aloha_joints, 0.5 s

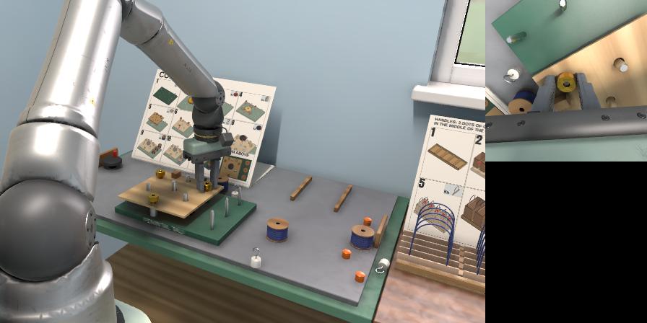R joints -32 45 -30 93 27 49 106, 592 106 80, 0 0 -100, -91 42 0, 30. Torso joints 479. Base. Camera -250 -387 539, 84 40 -38, 44 -89 5
[-0.552, 0.788, -0.518, 1.628, 0.479, 0.853, 1.846, 0.27, 0.479, 0.000, 0.000, 0.000]

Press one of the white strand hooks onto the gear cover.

[-0.499, 0.723, -0.549, 1.652, 0.423, 0.900, 1.764, 0.27, 0.479, 0.000, 0.000, 0.000]
